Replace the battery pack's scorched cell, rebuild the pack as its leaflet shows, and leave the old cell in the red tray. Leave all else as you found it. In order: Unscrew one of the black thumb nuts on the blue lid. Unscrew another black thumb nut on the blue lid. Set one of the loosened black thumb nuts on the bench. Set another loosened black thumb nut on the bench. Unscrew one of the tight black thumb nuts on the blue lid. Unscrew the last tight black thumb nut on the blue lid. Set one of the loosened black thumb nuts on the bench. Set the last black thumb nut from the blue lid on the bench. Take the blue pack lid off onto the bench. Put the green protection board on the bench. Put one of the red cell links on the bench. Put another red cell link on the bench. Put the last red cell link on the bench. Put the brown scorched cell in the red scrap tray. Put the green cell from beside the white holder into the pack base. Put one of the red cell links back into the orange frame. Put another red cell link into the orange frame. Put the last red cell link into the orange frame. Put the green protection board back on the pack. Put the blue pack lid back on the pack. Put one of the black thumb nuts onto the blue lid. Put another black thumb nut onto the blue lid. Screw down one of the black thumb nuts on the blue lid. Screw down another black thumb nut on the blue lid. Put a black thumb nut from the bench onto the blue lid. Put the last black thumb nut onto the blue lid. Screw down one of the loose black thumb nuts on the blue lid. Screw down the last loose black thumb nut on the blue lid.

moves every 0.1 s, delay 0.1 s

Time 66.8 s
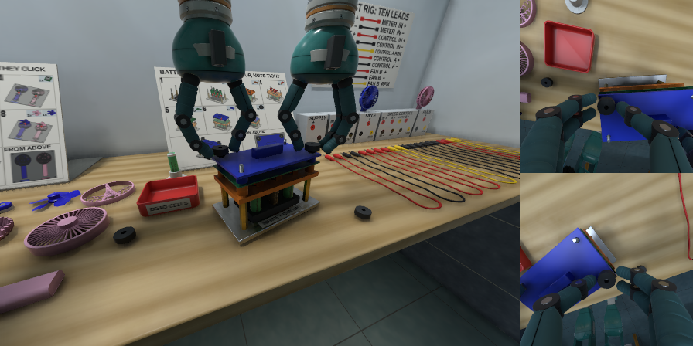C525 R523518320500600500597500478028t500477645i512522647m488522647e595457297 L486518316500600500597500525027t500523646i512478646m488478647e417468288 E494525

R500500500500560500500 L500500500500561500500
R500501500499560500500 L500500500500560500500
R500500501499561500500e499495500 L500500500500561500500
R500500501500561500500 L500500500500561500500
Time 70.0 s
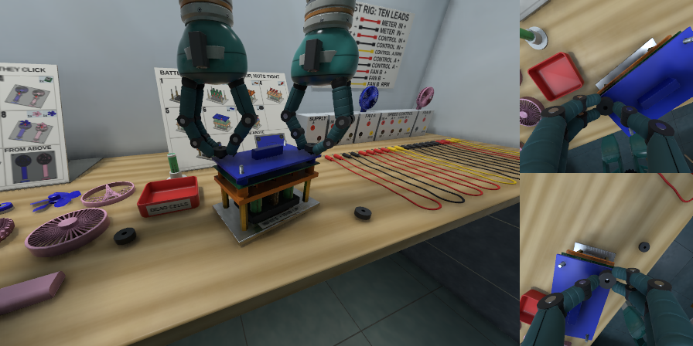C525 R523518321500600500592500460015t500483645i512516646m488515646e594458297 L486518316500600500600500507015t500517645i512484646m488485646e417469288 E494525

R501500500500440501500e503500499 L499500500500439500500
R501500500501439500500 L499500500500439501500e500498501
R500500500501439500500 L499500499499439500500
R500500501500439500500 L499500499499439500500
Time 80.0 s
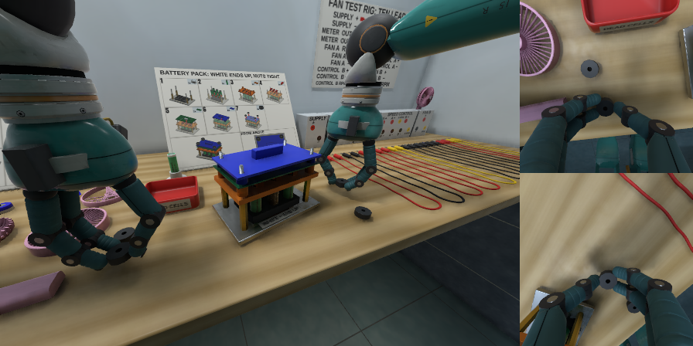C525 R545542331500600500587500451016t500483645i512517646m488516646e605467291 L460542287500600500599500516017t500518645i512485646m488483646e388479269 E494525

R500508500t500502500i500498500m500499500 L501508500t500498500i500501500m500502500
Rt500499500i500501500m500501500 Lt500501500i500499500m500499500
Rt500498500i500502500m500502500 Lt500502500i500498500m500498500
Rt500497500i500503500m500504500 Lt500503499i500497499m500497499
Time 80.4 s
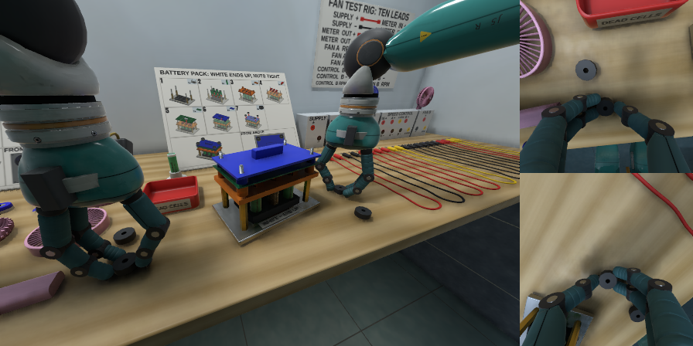C525 R545545331500600500587500451018t500482646i512518647m488517646e605468291 L460545287500600500599500516019t500519646i512483646m488482646e388481269 E494525

Rt500496500i500504500m500504500 Lt500504500i500495500m500496500
Rt500493500i500506500m500507500 Lt500506499i500493500m500494500
Lt500504500m500496501
Rm500504501 Lt500503500
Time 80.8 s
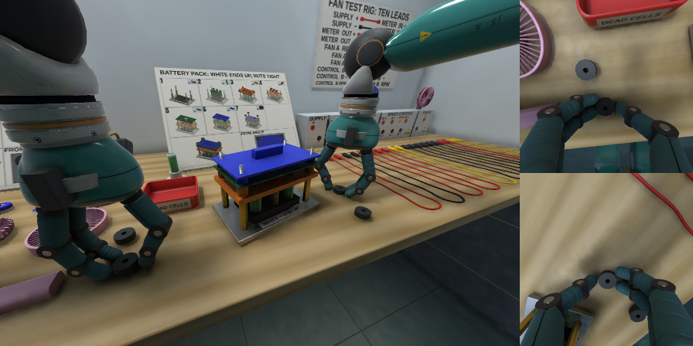C525 R545545331500600500587500451029t500476646i512523647m488522646e605468291 L460545287500600500599500516029t500524645i512478646m488477646e388481269 E494525

Lm500499500
Lm500499500
hold
R500498500 L500498500
R500486500 L501487499
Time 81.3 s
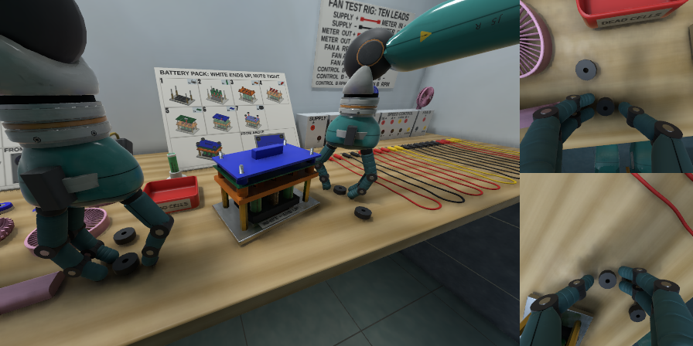C525 R545545331500600500587500451034t500474646i512525647m488525647e605468291 L460545287500600500599500516033t500526646i512476646m488475646e388481269 E494525

R501474500 L502474499t500499500
R501471499e503482498 L505464502500504500500m500501500
R500476498 L510459507500509500500
R500486499 L520456515500516500500
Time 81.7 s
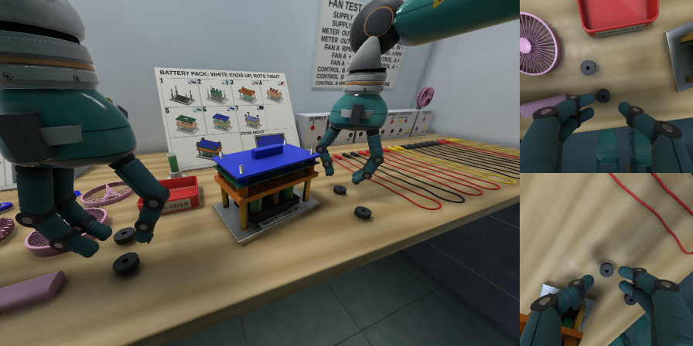C525 R545534331500600500587500451034t500474646i512525647m488525647e606462291 L463531288500600500600500510032t500525645i512476646m488476646e390473272 E494525

L530456523500522500500
L538461529500528500500
R500500501 L543468533500532500500
L547479535500535500500
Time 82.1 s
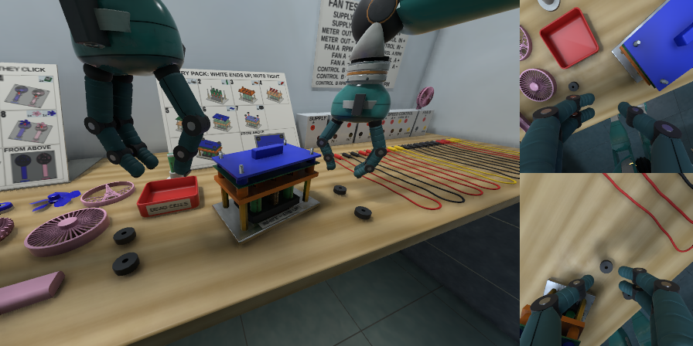C525 R545533331500600500587500451034t500474646i512525647m488525647e606461291 L478514299500600500596500471032t500525645i512476646m488476646e405466283 E494525

L549488536500537500500
L547493534501536500500
L543495531501533500500
L533497523501525500500
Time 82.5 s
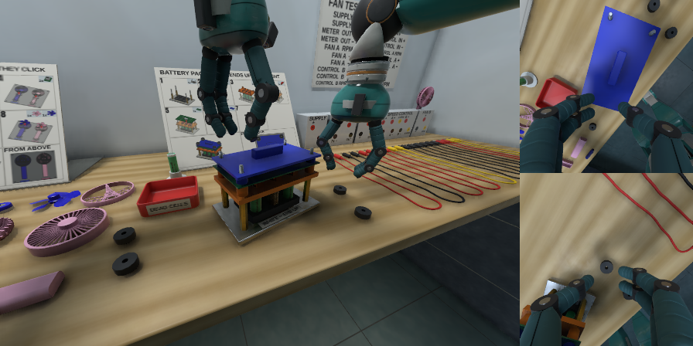C525 R545533331500600500587500451034t500474646i512525647m488525647e606461291 L498510314500600499568499426032t500525645i512476646m488476646e428463291 E494525

L522499516501517499500
L510501509501508499500
hold
L500500501501500500500
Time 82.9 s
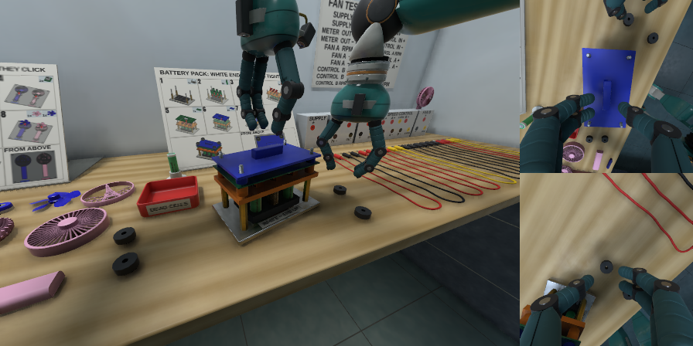C525 R545533331500600500587500451034t500474646i512525647m488525647e606461291 L504509318500600499556499417032t500525645i512476646m488476646e435462292 E494525

L500500500
Ri500501500
Rt500493502i500507502m500507502
Rt500478504i500523504m500523504
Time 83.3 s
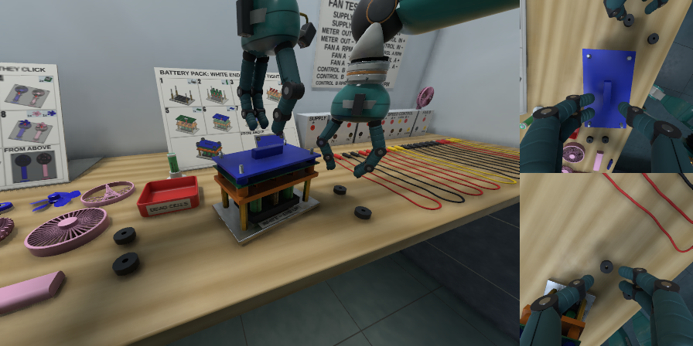C525 R545533331500600500587500451037t500473646i512526647m488526647e606461291 L504509318500600500556500417032t500525645i512476646m488476646e435462292 E494525

Rt500464503i500538502m500534502
Rt500460498i500539498m500540498
Rt500473496i500529496m500529496
Rt500485496
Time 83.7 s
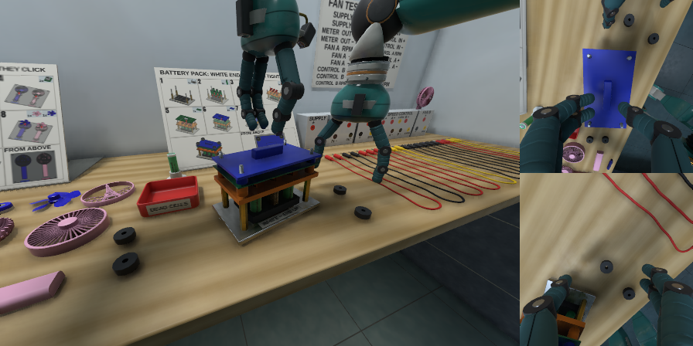C525 R545533331500600500587500451120t500431648i512568648m488568649e606461291 L504509318500600500556500417032t500525645i512476646m488476646e435462292 E494525

Rt500494498i500506498
hold
hold
L500511500
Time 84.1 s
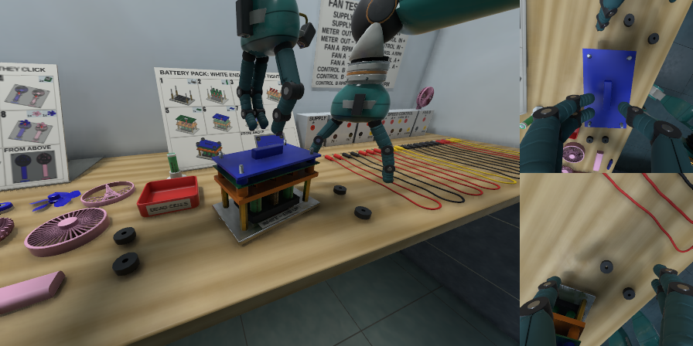C525 R545533331500600500587500451126t500425646i512574647m488573647e606461291 L504509318500600500556500417032t500525645i512476646m488476646e435462292 E494525

L500521500
L501523499
L502518499t500496500i500503500m500504500
L502510499t500488500i500511500m500512500
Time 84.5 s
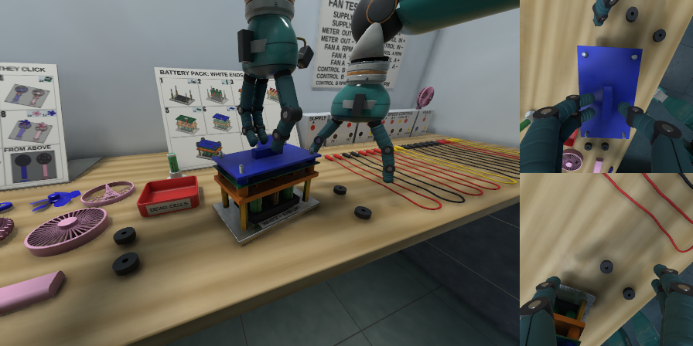C525 R545533331500600500587500451126t500425646i512574646m488573647e606461291 L505518318500600500556500417031t500524645i512476646m488477646e435467292 E494525

Lt500488500
Lt500495500i500511500m500507500
Lt500495500i500505500m500505500
Lt500499500i500499500m500501500
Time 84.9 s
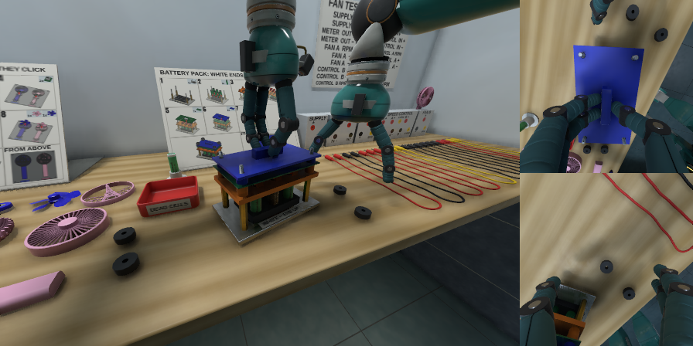C525 R545533331500600500587500451126t500425646i512574646m488573647e606461291 L505519318500600500556500417011t500515646i512486647m488486647e435467292 E494525

Lt500494498i500502499m500503499
Lt500490496i500506498m500507497
Lt500487494i500509496m500510496
hold
Li500509497m500510496
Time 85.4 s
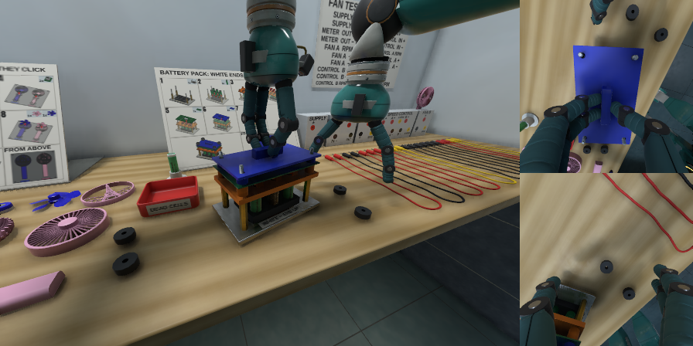C525 R545533331500600500587500451126t500425646i512574646m488573647e606461291 L505519318500600500556500417009t500513645i512486646m488487647e435467292 E494525

hold
L500499500
L500491500
L500483501
L500479501
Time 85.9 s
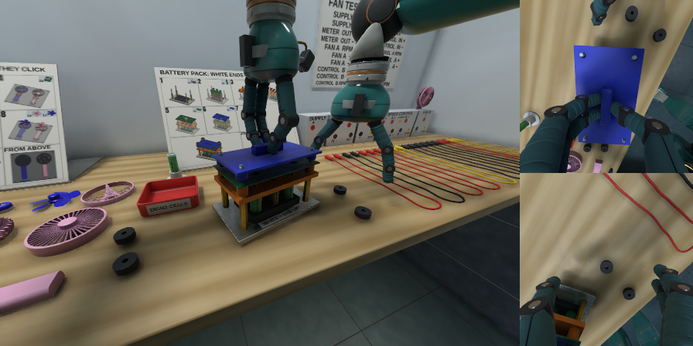C525 R545533331500600500587500451126t500425646i512574646m488573647e606461291 L505515318500600500556500417009t500513645i512486646m488487647e435465292 E494525

R500498500t500504500i500495500m500496500 L500479501
R498490500500501500500t500512500i500488500m500489500 L499480503
R495479500500502500500t500512500i500488500m500489500 L497482507
R489467497500504500500t500510499i500489499m500490499 L490488518
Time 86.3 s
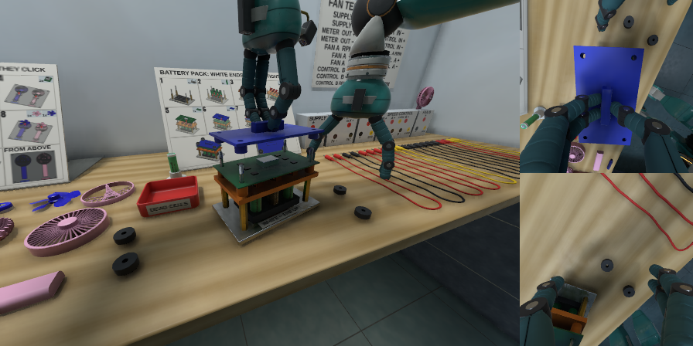C525 R544528331500600500586500449111t500435646i512563647m488564647e606460291 L504507320500600500556500417009t500513645i512486646m488487647e436461292 E494525

R481460492500506500500t500507499i500489499m500490499 L483496531
R468464488500510500500t500506500i500488500m500490500 L479503544
R457473486500514499500t500506500i500487500m500489500 L477508551
R451486484500516499500t500506500i500487495m500488498 L479508546
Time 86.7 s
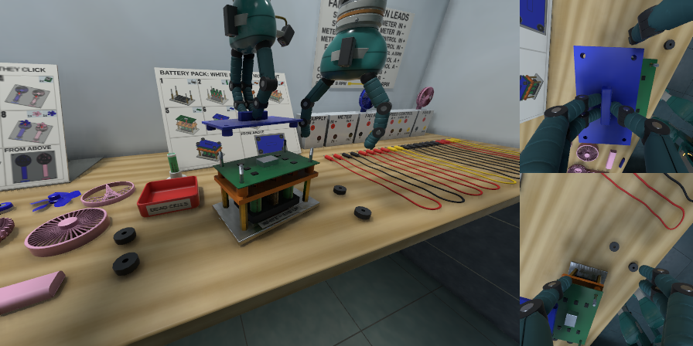C525 R532514327500600500578500437089t500445646i512550646m488552647e599454294 L496507337500600499556499417009t500512645i512488646m488484647e437460292 E494525

R449495482500517500500t500506500i500487491m500489495e464495516 L484507535501501500500t500489496i500507497m500514495
R450499482500515501500t500506500i500486485m500488489e463496514 L492512521t500489496i500505498m500516494
R456499484500513501500t500507498i500488489m500487486 L497521510m500516494
R467499489499510500500t500509494i500490493m500489489 L499529503
